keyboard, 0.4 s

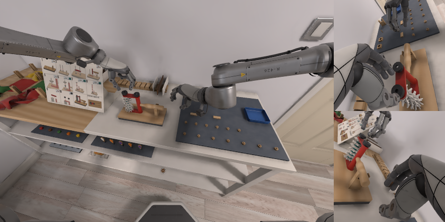R 54 395 440, -28 91 31, -62 -42 66, 40, tips 14 23 134, 26 79 135, 7 79 136, -11 43 71. L -210 342 493, 0 100 0, -97 0 -23, 39, tips 14 -23 134, 26 -78 135, 7 -79 135, -11 -43 71. Base. Head 0 46. Camera 529, 0 72 70, 100 0 0

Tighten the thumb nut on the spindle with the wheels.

L> a8 f3 q16
